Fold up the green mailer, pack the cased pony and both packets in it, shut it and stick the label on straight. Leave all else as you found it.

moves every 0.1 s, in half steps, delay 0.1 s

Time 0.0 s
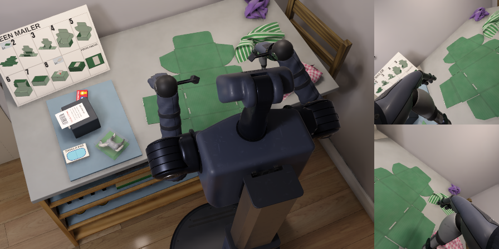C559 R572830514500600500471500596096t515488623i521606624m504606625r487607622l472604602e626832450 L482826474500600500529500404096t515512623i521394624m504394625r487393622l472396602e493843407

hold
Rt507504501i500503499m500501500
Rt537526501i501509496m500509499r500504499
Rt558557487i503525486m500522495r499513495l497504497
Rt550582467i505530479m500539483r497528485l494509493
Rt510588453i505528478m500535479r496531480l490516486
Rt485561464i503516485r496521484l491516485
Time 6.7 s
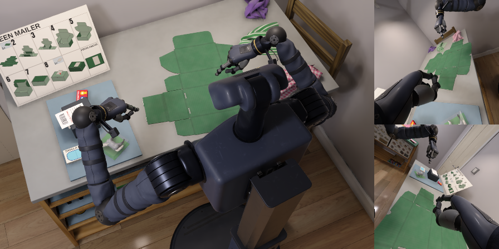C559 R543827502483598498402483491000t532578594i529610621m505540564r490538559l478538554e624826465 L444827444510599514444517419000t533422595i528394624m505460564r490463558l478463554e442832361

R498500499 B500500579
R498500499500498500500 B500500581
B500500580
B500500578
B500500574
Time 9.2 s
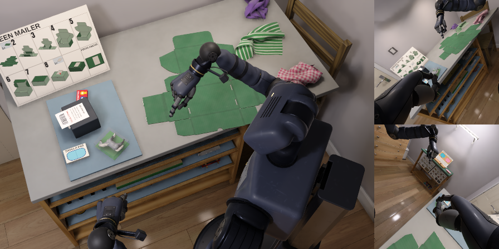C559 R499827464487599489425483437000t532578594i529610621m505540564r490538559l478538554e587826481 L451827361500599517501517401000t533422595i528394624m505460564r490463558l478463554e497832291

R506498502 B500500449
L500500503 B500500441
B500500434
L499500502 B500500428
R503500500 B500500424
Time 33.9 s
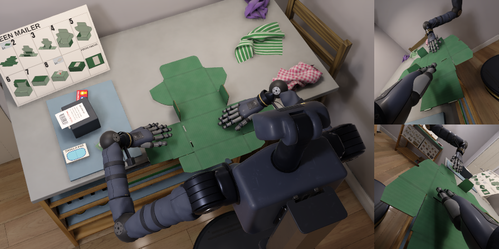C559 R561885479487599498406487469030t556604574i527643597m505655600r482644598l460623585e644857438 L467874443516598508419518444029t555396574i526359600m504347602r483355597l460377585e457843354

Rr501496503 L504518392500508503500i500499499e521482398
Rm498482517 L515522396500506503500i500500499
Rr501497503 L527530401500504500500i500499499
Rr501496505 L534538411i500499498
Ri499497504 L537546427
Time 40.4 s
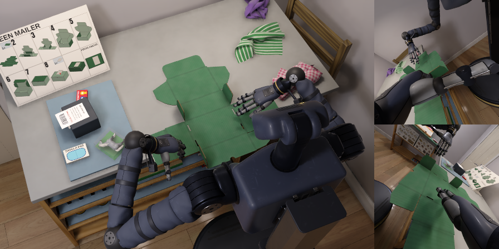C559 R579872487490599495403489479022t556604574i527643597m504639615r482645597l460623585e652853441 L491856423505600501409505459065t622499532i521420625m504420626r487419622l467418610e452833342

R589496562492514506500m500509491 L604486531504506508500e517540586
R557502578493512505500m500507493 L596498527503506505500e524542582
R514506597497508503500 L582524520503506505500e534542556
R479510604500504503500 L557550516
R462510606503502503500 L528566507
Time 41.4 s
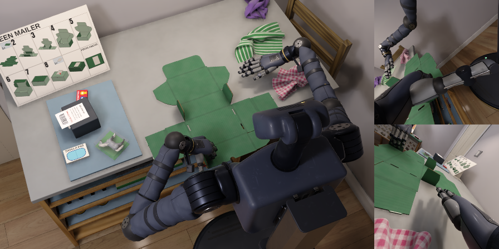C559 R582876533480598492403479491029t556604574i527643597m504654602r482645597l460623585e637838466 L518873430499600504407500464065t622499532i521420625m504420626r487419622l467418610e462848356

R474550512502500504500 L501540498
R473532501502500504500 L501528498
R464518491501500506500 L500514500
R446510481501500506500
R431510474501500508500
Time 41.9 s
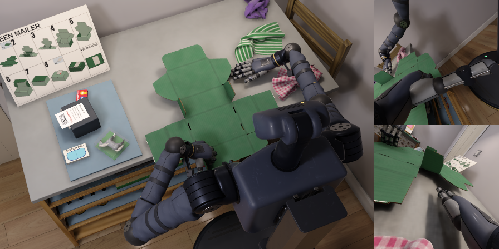C559 R573886534475596492404474491029t556604574i527643597m504654602r482645597l460623585e627836469 L518880430499600504407500464065t622499532i521420625m504420625r487419622l467418610e464849352

R422510469501500508500 Lr501499500
R424506469502500507500
R438500472501500508500
R457490477500500513500
R476488485500500513500 Lr499500500
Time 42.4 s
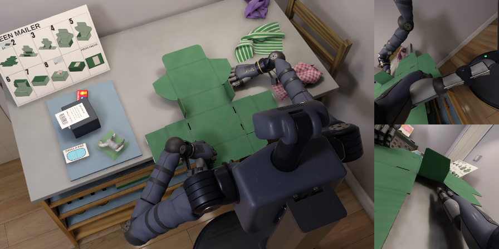C559 R555887527468594493406467491029t556604574i527643597m504654602r482645597l460623585e621842464 L518880430499600504407500464065t622499532i521420625m504419625r488419622l467418610e464849352

hold
hold
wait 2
L501500498
L503498497
hold
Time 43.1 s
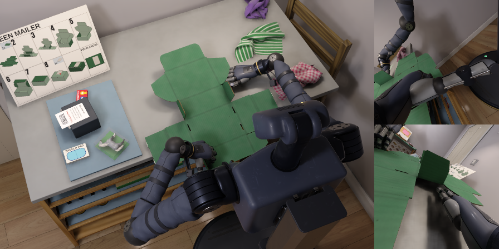C559 R552886525464593493408463491029t556604574i527643597m504654602r482645597l460623585e620844462 L518880430499600504407500464065t622499532i521420625m504419625r487419622l467418610e464849352

hold
Rm500499500 L498500499
hold
L500496500
L500476503
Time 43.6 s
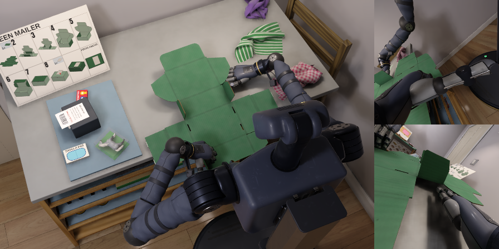C559 R552886526464593493407463491029t556604574i527643597m504652602r482645597l460623585e620844462 L518880430499600504407500464065t622499532i521420625m504419625r487419622l467418610e463849352

Rm500501499 L498456509
L491446524e495500540
L484448541497498497500
L476468571494496495500
L468488595492494494500
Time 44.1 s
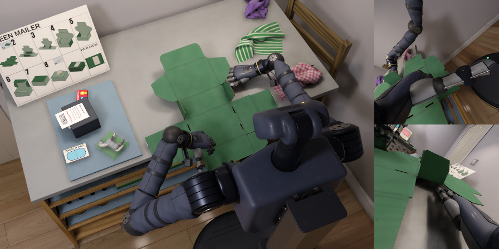C559 R552886525464593493407463491029t556604574i527643597m504653601r482645597l460623585e620844462 L516869436500600503407501463065t622499532i521420625m504419625r487419622l467418610e462848360

Rm501500501 L467496600492494494500
L469496588492496494500
Rm500499502 L477498566494496495500
L485498547
L493498525
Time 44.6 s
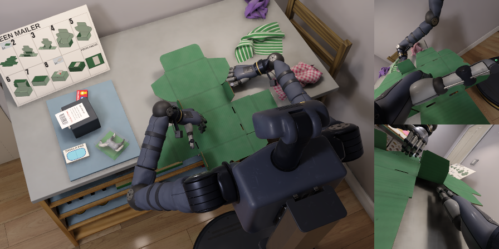C559 R552886526464593493407463491029t556604574i527643597m505653603r482645597l460623585e620844462 L509868459505600495409503459065t622499532i521420625m504419625r487419622l467418610e464847381

Ri500501499m500501499 L496498507501500498500
L500500500
Ri499500500
Ri499500500 L501502498
L508516499500496500500
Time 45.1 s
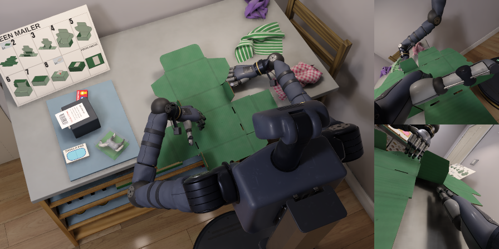C559 R552886526464593493407463491029t556604574i527644597m505654602r482645597l460623585e620844462 L508867461506600496409504459065t622499532i521420625m504419625r487419622l467418610e465847384

Ri500499500 L517528498500492500500
Ri500499500 L520532498500492500500
Rm500500499 L515528497
Ri501500500 L508528496499498502500
Ri500501499 L504532495m500498501r501499501
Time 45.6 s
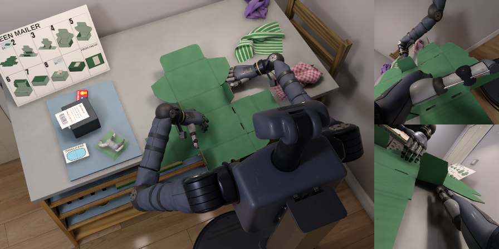C559 R553886525464593493407463491029t556604574i526642598m505653602r482645597l460623585e620844462 L511873461507600497411504454064t622499532i521420625m504421624r487420621l467418610e467849382

Ri500502499 L499536494m500495503r501498501
R499498502499498502500i500502499 L499538494m501495503
R501502506502492507500i500502498m500500501 L498536493i500499500
R503504513503482513500 L498534493i499498501m502492503r499501500
R503488513501474514500i501502497 Li499497501m502491503r499501499
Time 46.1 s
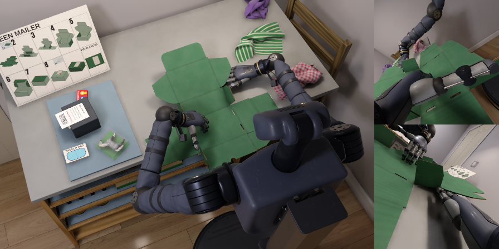C559 R553886526461592492409461487029t556604574i526643598m505654601r482645597l460623585e619843463 L512875461508600499412507454063t622499532i521420625m504423623r488418622l467418610e468850380

R502464510501470511500i501503496 Li498499501
R506442502500468503500i501502497 Li498499501m502490502
R512430495501470496500i501502497 Li498500501
R517428486505476488500 Li498500501
R522432477507482482500i501502497 Lm500494503
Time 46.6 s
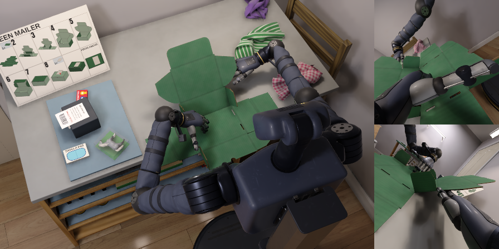C559 R555874525462591483417458463029t556604574i526643597m505654602r482645597l460623585e614830473 L512875461509600499412508454065t622499532i520420625m505420624r487419621l467418610e467850380

R525438466508488481500 Lm498497503
R527446460507494482500i502502497 Li500500501m497499503
R526460462506498487500i502501499 Li502499501m497501503
R521472465505498491500 L495534496494500508500i503497501m497501503
R513482472501498496500i503501499 L494534498495500503500i505495501m497501503
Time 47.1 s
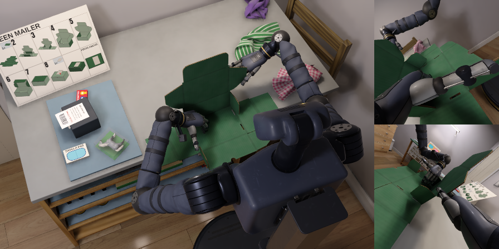C559 R563859516478597489415475454030t556604574i525643596m505654602r482645597l460623585e624836469 L512875461509600499411508454063t622499532i519422626m504421624r487419621l467418610e468850380

R509488476 L493536496496500499500i506493500m496500503
R505494488498500499500 L490536497497498497500i506492499e510512488
Rt499500500i504502498 L490534497497498497500i502494499m498498503
L488534498497498495500i497501500m500498503
Rt498500500 L488534498497498495500i495505500m502497503
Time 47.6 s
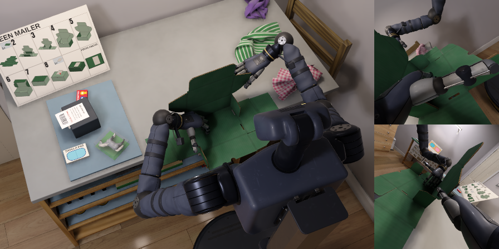C559 R565857511480597489414477454030t556604574i526644596m505653602r482645597l460623585e628840466 L513876460517599503412516455067t622499532i526414625m502422624r487419621l467418610e469852377

Rt498501500i504501498 L490534500498500496500m503498503
Rt500501500i503502498 L493532499497500495500i498503500
Ri503501498 L497532497497500495500m501501503
Rt498501500 L497532497497500495500i500501500m499503503
R497500500500498500500 Lm497504503
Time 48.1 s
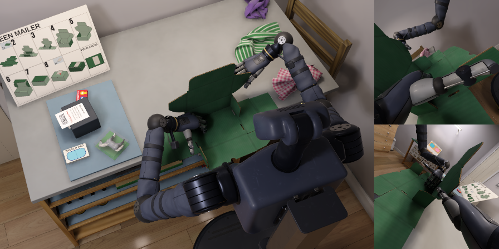C559 R565857511479597489414477454030t557604574i527644596m505653602r482645597l460623585e628839466 L512877461526596509414527456065t622499532i521419625m506420624r487419621l467418610e470853374

Rt498500500i503500499 Lm495505503
Rt500500501 L497532497
Rt499500500i502500500 Lm495504502
Rt499501500 Lm497504503
Lm498503503
R505500509499502502500i501500500 Lm501502503
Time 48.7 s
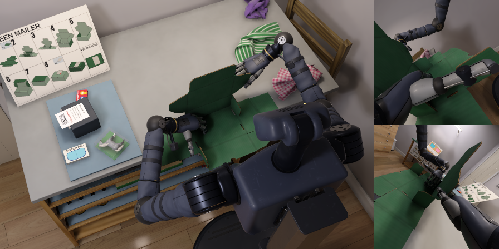C559 R565857511479597489414477454030t556604575i528643596m505653602r482645597l460623585e628839466 L512877460528596509414529457064t622499532i521420625m502421624r487419621l467418610e470854373

R523494516497506500500i501500500e525492505 Lm503501503
R545484524496512499500e548480508 Lm504501503
R566474533493518499500i500500501e558476509 Lm503501503
R579468536490522500500t501500500i499500500e556478504 Lm501500503
R586468534489524501500i498500500 Lm498500503
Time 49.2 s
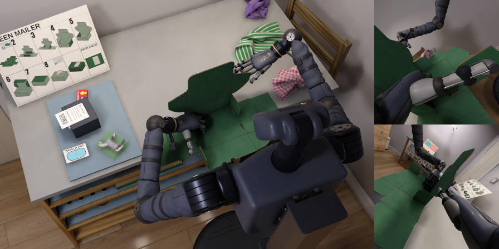C559 R574853515478597488411475462029t555604574i529644596m505653602r482645597l460623585e636836467 L512877461528596510415529457064t622499532i521420625m506420625r487419621l467418610e470854373

R586476519490522500500e564486488 Lm496499503
R579498482494516498500t501500500e585498466 Lm494499503
R569516448500510497500e591514443
R560526427503504497500 Lm494499502
R553530422501502496500t497501500 Lm496499503
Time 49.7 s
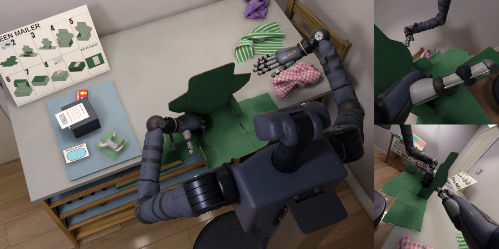C559 R594848515476596486406474479030t557604574i527644597m505653602r482645597l460623585e656835460 L512877460528596509415529457065t622499532i521420625m504420625r487419621l467418610e470854373

R549536421501500496500t496501500 Lm498498503
R545542423503498497500t497501500 Lm501499503
R538552422503496497500t501500500 Lm503500503
R532562423504494495500 Lm504501503
R529566423504494495500 Lm504501503
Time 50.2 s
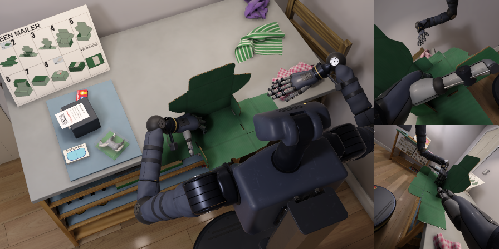C559 R609859491479597491405478478029t554604574i527644597m505653602r482645597l460623585e674839438 L512877460528596509414529457065t622499532i521420625m504420625r487419621l467418610e470854373

R528566425504494495500t501499500 Lm502502503
R524562429505494497500t501500500 Lm500502503
R518554440504494498500t499500500 Lm497502503
R513542456503494497500t499500500 Lm495502503
R509528474t499500500 Lm495502502
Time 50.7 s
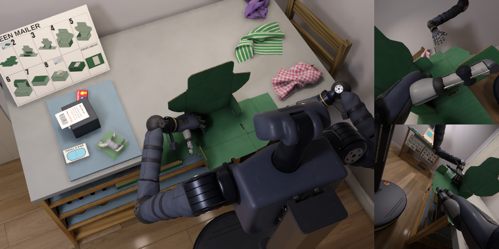C559 R616874472483598495406482473030t556604574i527644597m505653602r482645597l460623585e682841415 L511877461527596510415529456065t622499532i521420625m506420625r487419621l467418610e470854373

R503514490 Lm495502502
Lm496501502
Lm497501503
Lm500501503
Lm502501503
